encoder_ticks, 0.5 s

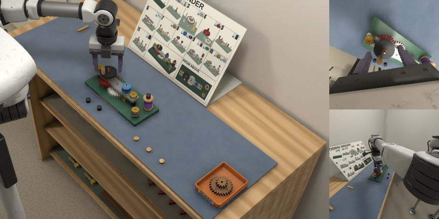R joints -68 97 82 121 80 93 85, 646 50 102, 0 0 -100, 67 -75 0, 70. Torso joints 593. Base. Camera -184 -929 1235, 53 45 -72, 69 -72 5
1271,3148,2985,3425,2961,3106,3013,70,593,0,0,2048

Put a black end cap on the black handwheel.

1242,3168,2913,3463,2901,3145,3088,66,593,0,0,2048
